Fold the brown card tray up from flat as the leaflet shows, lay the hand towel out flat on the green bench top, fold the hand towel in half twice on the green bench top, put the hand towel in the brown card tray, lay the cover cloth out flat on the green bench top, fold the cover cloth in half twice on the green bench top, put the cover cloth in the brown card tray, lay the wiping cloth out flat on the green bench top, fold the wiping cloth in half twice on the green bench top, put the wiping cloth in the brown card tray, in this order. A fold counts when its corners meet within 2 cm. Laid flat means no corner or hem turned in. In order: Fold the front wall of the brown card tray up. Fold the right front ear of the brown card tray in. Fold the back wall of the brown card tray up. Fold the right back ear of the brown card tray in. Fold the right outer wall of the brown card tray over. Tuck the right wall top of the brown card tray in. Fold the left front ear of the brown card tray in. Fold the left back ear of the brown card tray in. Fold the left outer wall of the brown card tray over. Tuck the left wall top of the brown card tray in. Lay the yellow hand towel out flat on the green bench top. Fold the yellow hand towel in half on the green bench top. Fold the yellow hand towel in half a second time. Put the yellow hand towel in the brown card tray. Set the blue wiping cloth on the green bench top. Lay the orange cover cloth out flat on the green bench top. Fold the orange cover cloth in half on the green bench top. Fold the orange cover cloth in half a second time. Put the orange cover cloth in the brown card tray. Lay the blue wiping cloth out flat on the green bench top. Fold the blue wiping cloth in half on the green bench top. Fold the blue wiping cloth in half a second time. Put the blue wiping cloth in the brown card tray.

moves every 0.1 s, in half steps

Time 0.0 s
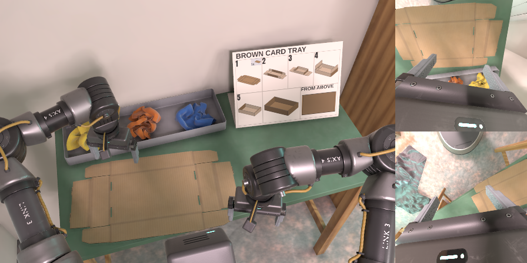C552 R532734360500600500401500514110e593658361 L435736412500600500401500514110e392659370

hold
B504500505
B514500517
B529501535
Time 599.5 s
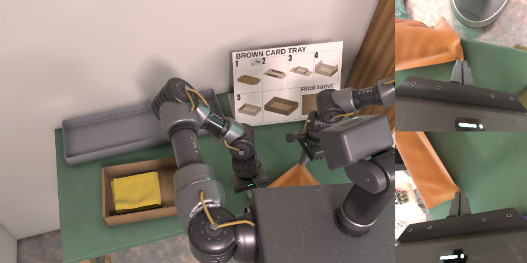C552 R589790442491599495467502594001e644684432 L541792410518598500404518480002e481686423

R492508522506494502500 L497502516502494501500
R496508517504496501500 L497502513
R496504510504496501500 L498502509
L500500503500498500500
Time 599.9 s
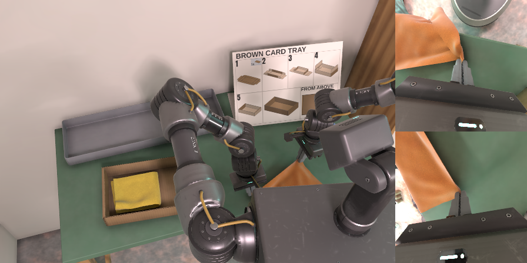C552 R587791444490599497464499593001e642685432 L541793412518598501404518478002e481686423

hold
hold
hold
hold
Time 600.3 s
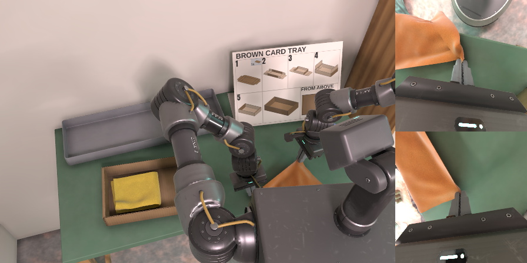C552 R588791444490599498464499593001e642685432 L541793412518598501404518477002e481686423

hold
hold
hold
hold
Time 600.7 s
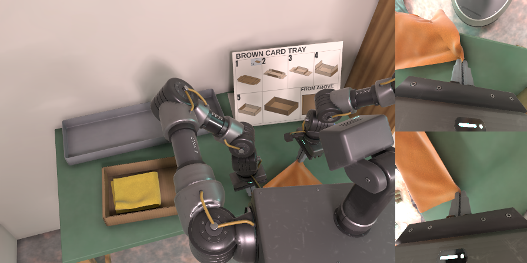C552 R588791444490599498464499593001e642685432 L541793412518598501404518477002e481686423

hold
hold
hold
hold
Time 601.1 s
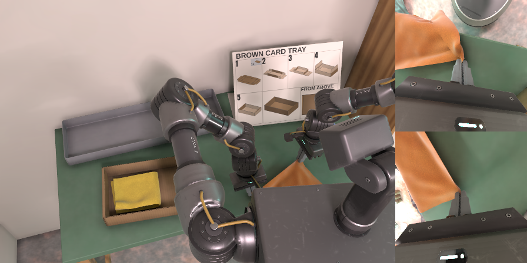C552 R588791444490599498464499593001e642685432 L541793412518598501404518477002e481686423

hold
hold
hold
hold
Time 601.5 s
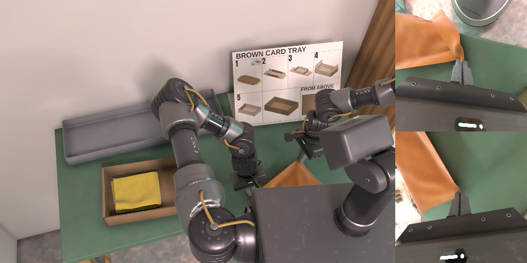C552 R588791444490599498464499593001e642685432 L541793412518598501404518477002e481686423

hold
hold
R499502507500502500500 L496500510500498500500
R499502513 L493500520500496500500
R498504517500502500500 L491500529503494500500
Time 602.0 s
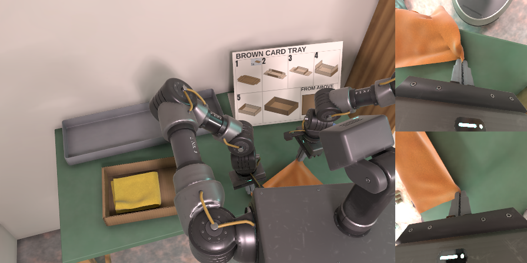C552 R588792446490599498465499594001e642685432 L540793415518598502405518476002e480685422

R497504519502502501500 L488502532503494500500
R496506523502504501500 L487500536502494501500
R496506526503504500500 L487498542502492501500
R495506530503504500500 L486498549502490501500
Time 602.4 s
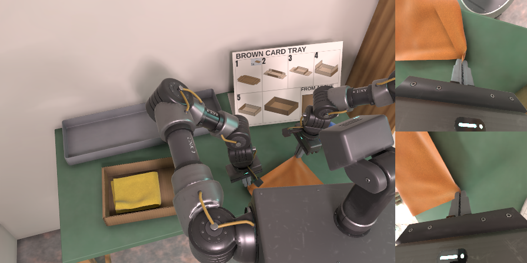C552 R587793451490599499467498594001e640686432 L537793422517598504406518471002e478685422

R495504536503504500500 L481500555503488500500
R494504540502504501500 L476500564503486500500
R492506543502504501500 L478502568503484500500
R489508546503504500500 L480504572503482500500
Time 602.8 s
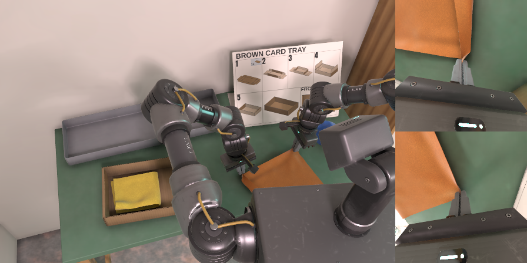C552 R585794459489599500470497595001e637688433 L533793435517598507409518462002e475685421

R488506548504504501500 L480504572503482500500
R489504549504504501500 L480502572502482501500
R489502549 L481502571500482500500
R489500546503504500500 L483502565501482498500
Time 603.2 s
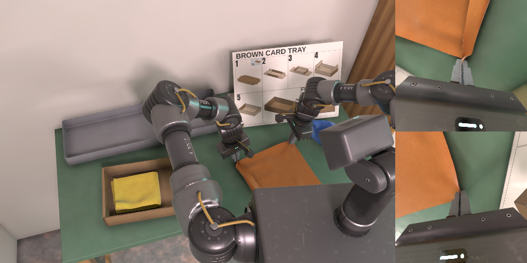C552 R583795469489599502472495596001e631691433 L529794450516598509415518451002e475686421

R489500543e471522496 L484504558501482498500
R490500539504502501500 L488504550501484498500e512502505
R491502535 L489502546501486498500
R494500532502502501500 L490500542503488500500
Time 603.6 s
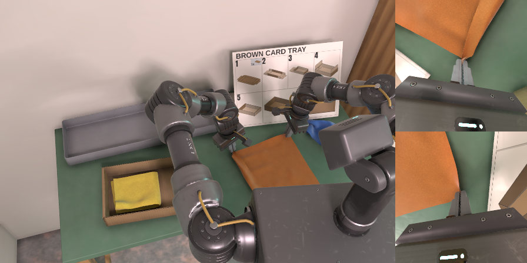C552 R581795477488599503474494596001e625694432 L526794460516598512421520442002e477687422

R495502527 L488502535502488501500
R493500523503502500500 L489500531500490500500
R491500519 L490500526500492500514
R494500513 L494500516
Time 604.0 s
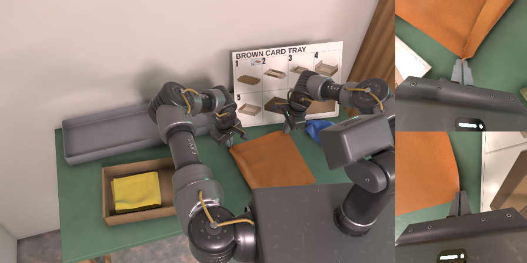C552 R580795481488599504475493596001e620697431 L524795466515598513425520437002e479689422

hold
hold
L501498498500500500514
hold
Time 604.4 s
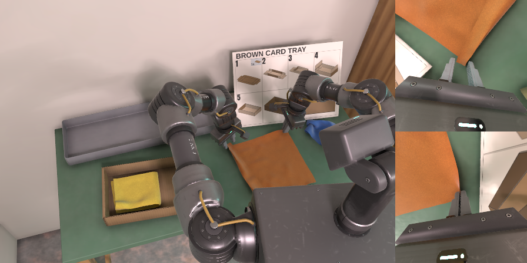C552 R579795482488599505475493596001e618697431 L524795466515598513425520437030e479689422

hold
L500500500
L500498500
L497488500
L495476503
L492468503
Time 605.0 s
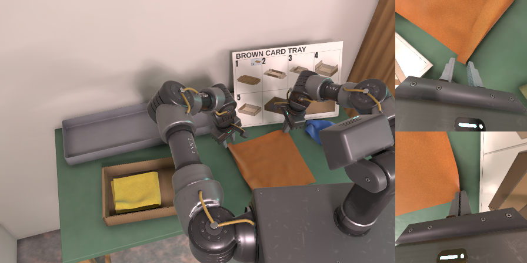C552 R580795482488599504475493596001e618697431 L524792467515598513425520437030e478687422

L492466503
L493466502
L493468502
L494480500
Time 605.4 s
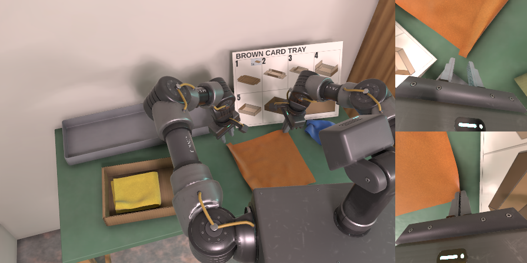C552 R580795482488599505475493596001e618697431 L522786467515598513425520437030e476682421

hold
hold
hold
L504496495498494499503
L508494491497490497508
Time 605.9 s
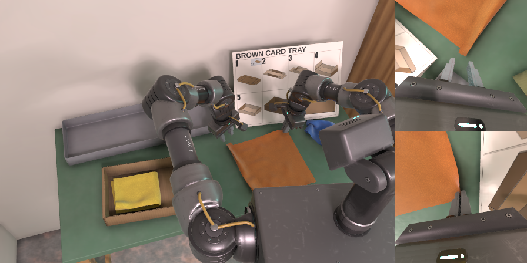C552 R579795482488599504475493596001e618697431 L522785467515598513425519437030e476681421

L511492488497486497500
L512492486496484499505
L513492485496482499500
L517492480494480498507
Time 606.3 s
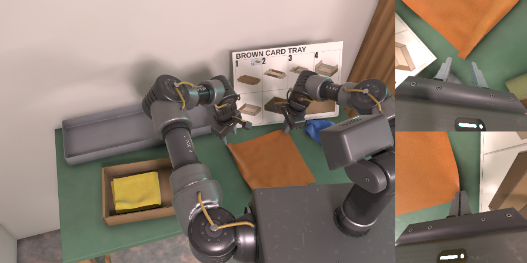C552 R579795482488599505475493596001e618697431 L524783465515598512433519428043e476681421

L521492479493476499500
L523492477493472499508
L525494474493468499500
L526494470491466498509
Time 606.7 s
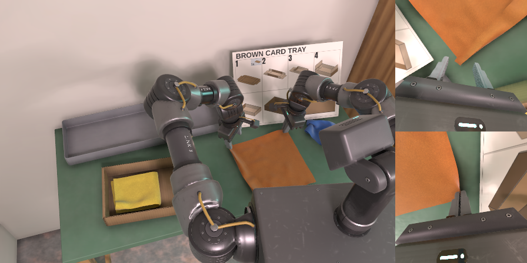C552 R580795482488599504475493596001e618697431 L529781460514599510449516415058e477681421

L528496468490466499500
L530498468490464499508
L532502467492462501500
L533504468493462499508
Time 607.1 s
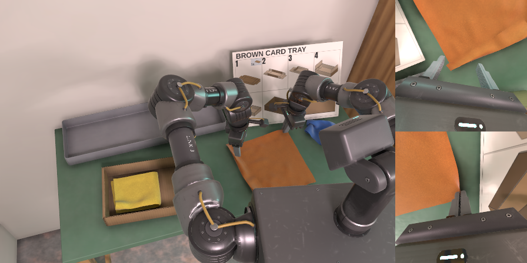C552 R579795482488599504475493596001e618697431 L535781454512599507472510405075e480682422

L535508466493464499500
L532510467492466501506
L530512468493468502500
L528512471494470500505
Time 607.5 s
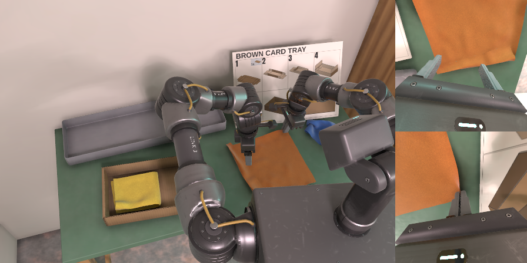C552 R579795482488599505475493596001e618697431 L541783447510599505496505400089e484686423

L526512473494474500500
L524512476496476502503
L521512479497480500500
L519510482497482500503
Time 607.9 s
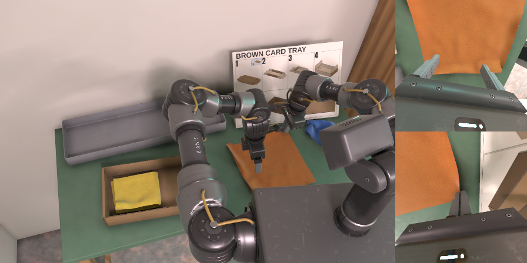C552 R580795482488599505475493596001e618697431 L546786442509600503513502401097e488689424

L513508485497484500500
L512508486499488502500
L508506491499492502500
hold
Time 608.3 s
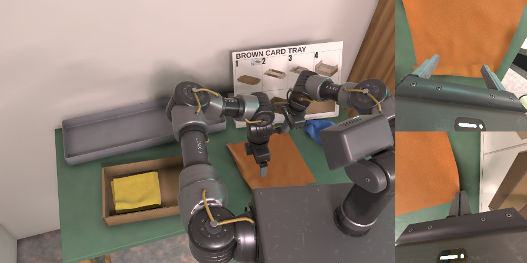C552 R579795482488599505475493596001e618697431 L549787439508600503522501403100e490691424

hold
hold
L498514496500492500505
L501530493499484502504
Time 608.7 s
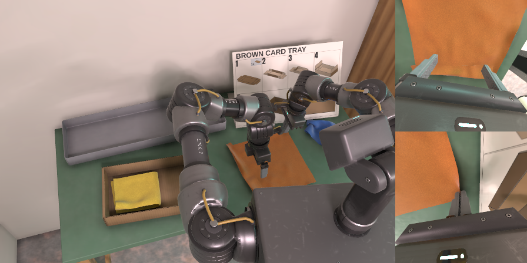C552 R579795482488599505475493596001e618697431 L548789439508600503526501403105e490692424

L501540490497478503500
L502536491499478502500
L500528494
L498518496
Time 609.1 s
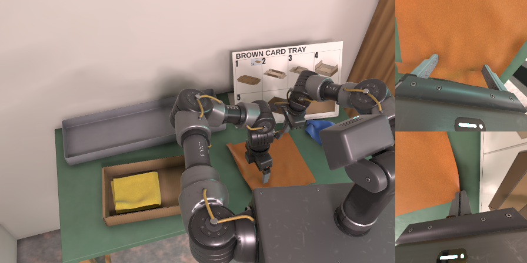C552 R580795482488599504475493596001e618697431 L549796438507600503537500407104e492698424

L494508498500500500500
L493504496
L490502494
L485500493
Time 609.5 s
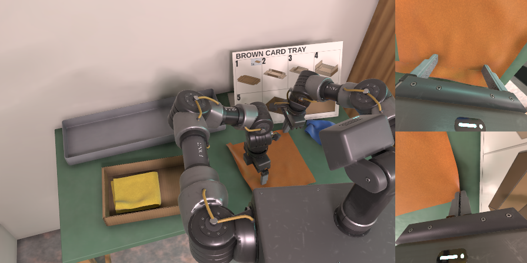C552 R580795482488599504475493596001e618697431 L547797437507600502537500407104e490699424

L479500490
L478500489
L478500489
L475500492
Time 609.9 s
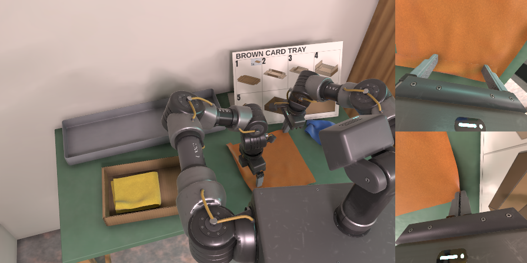C552 R579795482488599505475493596001e618697431 L543797435507600503537500407104e486698423

L477500493
L478500492
L477500490
L477500490
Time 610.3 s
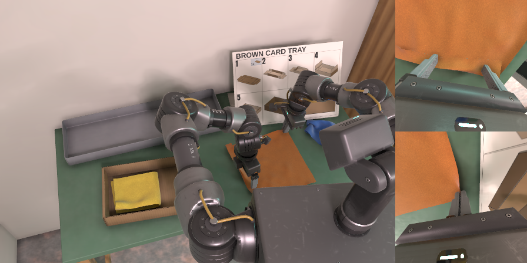C552 R580795482488599504475493596001e618697431 L539797433507600503537500407104e481698422

L484500494
hold
hold
hold
